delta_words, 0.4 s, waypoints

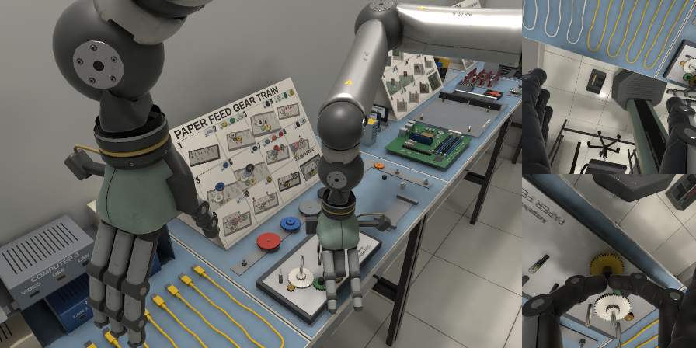R 116 580 526, 0 100 -3, 3 -3 -100, 0, tips 0 -11 130, 23 99 133, 0 6 131, -23 102 129. L -115 305 285, 0 100 0, 49 0 87, 126, tips 0 76 145, 23 -74 147, 0 -74 147, -23 -74 147. Base. Camera 1426, -3 55 84, 100 5 0

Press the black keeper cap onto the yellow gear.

R down 10t500505497i500502498m500492496r500497503 L right 0 tipaway 0 B500500500
